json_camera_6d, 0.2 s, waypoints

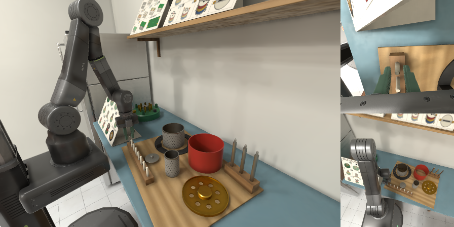R -226 126 862, 4 92 38, 86 -23 46, 24. Base. Camera 520, -4 -92 -39
{"arm": {"position": [-0.226, 0.126, 0.862], "rotation": [-0.509, -0.313, 0.802, 0.860, -0.225, 0.458], "gripper": 0.024}, "base": [0.000, 0.000, 0.000]}

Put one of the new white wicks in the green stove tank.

{"arm": {"position": [-0.226, 0.135, 0.865], "rotation": [-0.508, -0.314, 0.802, 0.860, -0.227, 0.456], "gripper": 0.024}, "base": [0.000, 0.000, 0.000]}
